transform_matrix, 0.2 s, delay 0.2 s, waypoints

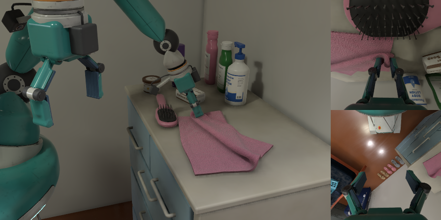R 418 7 1095, 0 0 -100, 0 100 0, 96. L 407 546 867, 35 22 -91, -52 85 0, 24. Camera 739 -321 1304, -41 81 -43, 89 46 1
right matrix: -1.000 0.000 -0.001 0.418 0.000 1.000 0.000 0.007 0.001 0.000 -1.000 1.095; gripper: 0.096
left matrix: -0.775 -0.524 0.354 0.407 -0.476 0.852 0.220 0.546 -0.417 0.002 -0.909 0.867; gripper: 0.024

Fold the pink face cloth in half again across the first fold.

right matrix: -1.000 0.000 -0.001 0.419 0.000 1.000 0.000 0.007 0.001 0.000 -1.000 1.095
left matrix: -0.774 -0.524 0.355 0.411 -0.476 0.852 0.220 0.548 -0.418 0.002 -0.909 0.877; gripper: 0.023
